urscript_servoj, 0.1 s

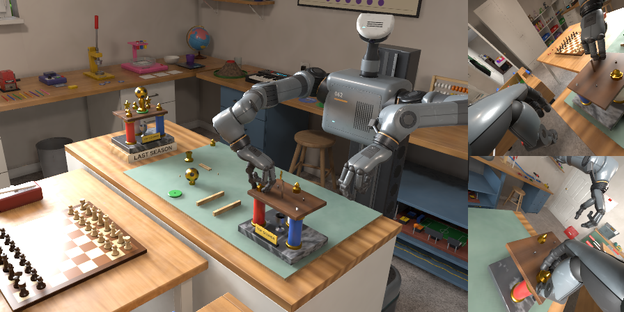R joints 86 22 -59 45 115 -87 -73, 644 26 175, -1 3 -100, -38 92 3, 21, tips 17 27 123, 25 67 125, 6 63 125, -13 40 66. L joints 76 99 -70 119 89 -53 28, 581 312 252, 0 0 -100, -97 26 0, 35, tips 17 -21 123, 26 -72 124, 6 -72 124, -13 -40 66. Torso joints 564. Base. Camera 1521 832 799, -63 -66 -40, -73 68 2
servoj([1.5031, 0.3847, -1.0243, 0.7794, 2.0154, -1.5157, -1.2774]) # right
rq_move(198) # right
set_thumb([0.017, 0.027, 0.123]) # right
set_index([0.025, 0.067, 0.125]) # right
set_middle([0.006, 0.063, 0.125]) # right
set_ring([-0.013, 0.040, 0.066]) # right
servoj([1.3333, 1.7344, -1.2144, 2.0719, 1.5594, -0.9193, 0.4818]) # left
rq_move(163) # left
set_thumb([0.017, -0.021, 0.123]) # left
set_index([0.026, -0.072, 0.124]) # left
set_middle([0.006, -0.072, 0.124]) # left
set_ring([-0.013, -0.040, 0.066]) # left
set_torso([0.564])
set_base([0.000, 0.000, 0.0000])

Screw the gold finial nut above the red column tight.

servoj([1.4674, 0.4667, -1.0408, 0.9337, 1.9976, -1.4130, -1.1213]) # right
rq_move(241) # right
set_thumb([0.017, 0.031, 0.123]) # right
set_index([0.025, 0.063, 0.125]) # right
set_middle([0.006, 0.061, 0.124]) # right
set_ring([-0.013, 0.040, 0.067]) # right
servoj([1.3349, 1.7330, -1.2139, 2.0737, 1.5571, -0.9218, 0.4855]) # left
set_thumb([0.018, -0.021, 0.123]) # left
set_index([0.026, -0.072, 0.125]) # left
set_middle([0.006, -0.073, 0.124]) # left
set_ring([-0.013, -0.041, 0.066]) # left
set_base([0.000, 0.000, -0.0001])
